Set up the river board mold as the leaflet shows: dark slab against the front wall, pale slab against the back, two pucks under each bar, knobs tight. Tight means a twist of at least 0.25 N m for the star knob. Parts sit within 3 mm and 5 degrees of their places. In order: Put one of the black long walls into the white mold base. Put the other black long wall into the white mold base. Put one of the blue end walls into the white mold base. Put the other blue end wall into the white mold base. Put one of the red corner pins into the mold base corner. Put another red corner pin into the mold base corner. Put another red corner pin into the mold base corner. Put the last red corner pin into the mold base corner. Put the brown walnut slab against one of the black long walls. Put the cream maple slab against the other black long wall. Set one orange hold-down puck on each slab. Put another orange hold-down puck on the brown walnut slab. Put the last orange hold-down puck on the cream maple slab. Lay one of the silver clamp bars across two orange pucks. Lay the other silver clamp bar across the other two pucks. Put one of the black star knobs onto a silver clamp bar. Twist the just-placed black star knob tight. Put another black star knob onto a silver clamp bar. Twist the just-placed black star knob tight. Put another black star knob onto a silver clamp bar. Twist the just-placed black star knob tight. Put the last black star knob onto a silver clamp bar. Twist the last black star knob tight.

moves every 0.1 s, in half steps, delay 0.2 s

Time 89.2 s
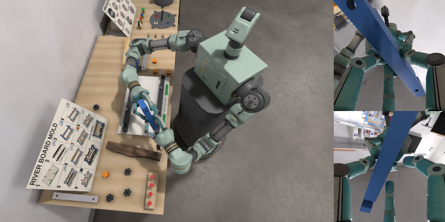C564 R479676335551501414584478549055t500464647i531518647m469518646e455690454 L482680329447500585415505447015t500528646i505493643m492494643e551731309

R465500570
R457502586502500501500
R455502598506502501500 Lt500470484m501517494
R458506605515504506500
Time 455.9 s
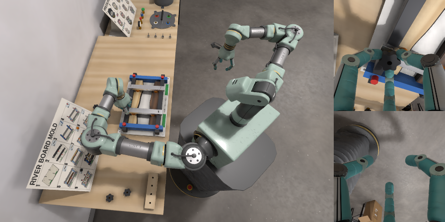C564 R583705429499600500591501541064t500460647i535520647m465520646e654650428 L438723364499600500562500578028t500522646i519489646m480489647e433654294

L501498498500616500500
L501498498500596500500
L501498498500562500500
hold
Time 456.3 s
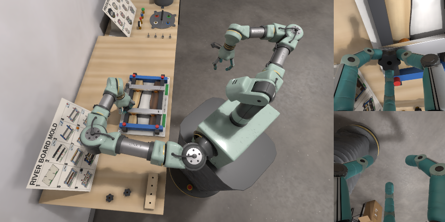C564 R583705429499600500591501541064t500460647i535520647m465520646e654650428 L438723364500600500599500515028t500522646i519489646m481489647e433651294

hold
hold
hold
Lt500493497i492506496m509505496
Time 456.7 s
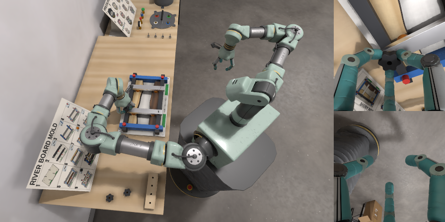C564 R583705429499600500591501541064t500460647i535520647m465520646e654650428 L438723364500600500600500496028t500522646i519489646m480489647e434650295

L499496497500492500500t500499500i499500500m501500500
L500496496500454500500t500502500i501499500m499499500
L500496496500412500500t500503500i502499500m498499500
L500498496500378500500t500503500i503498500m497499500
L501500498500364500500t500507500i506496500m493497500
L501498498500360500500t500509499i508495499m491496499
